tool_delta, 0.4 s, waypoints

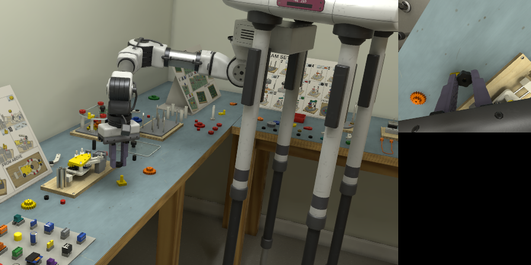R -189 565 1262, 0 100 0, -83 1 -56, 23. Base. Camera 661, 3 34 94, 100 -9 0

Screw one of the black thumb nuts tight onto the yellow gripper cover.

R450538480500500415477 B499500500
